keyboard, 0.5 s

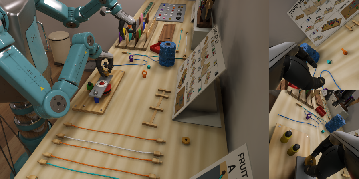R -140 557 900, 0 100 0, 70 0 72, 12, tips 15 28 124, 16 66 125, 7 44 65. L -38 468 1100, 0 100 0, -99 0 12, 17, tips 15 -25 124, 15 -69 126, 7 -44 74. Base. Camera 643, -1 59 81, 100 1 0

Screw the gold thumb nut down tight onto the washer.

R> z7 thumb -4 -15 2 index 3 12 2 middle 0 0 2 L> x1
